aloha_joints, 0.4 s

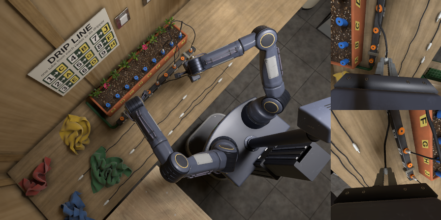R joints -1 49 44 91 -63 75 -6, 497 -35 120, 18 -12 -98, 93 -31 21, 11. L joints 33 34 40 80 -44 73 -68, 537 330 153, 8 2 -100, -99 -15 -8, 11. Torso joints 505. Base. Camera 275 393 1307, 14 -15 -98, -72 -69 0
[0.572, 0.594, 0.691, 1.389, -0.772, 1.281, -1.189, 0.10, -0.015, 0.850, 0.768, 1.591, -1.095, 1.314, -0.098, 0.10, 0.505, 0.000, 0.000, 0.000]

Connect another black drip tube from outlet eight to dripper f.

[0.585, 0.621, 0.802, 1.290, -0.619, 1.306, -1.159, 0.00, 0.155, 0.710, 0.848, 1.724, -1.086, 1.121, -0.001, 0.00, 0.505, 0.000, 0.000, 0.000]
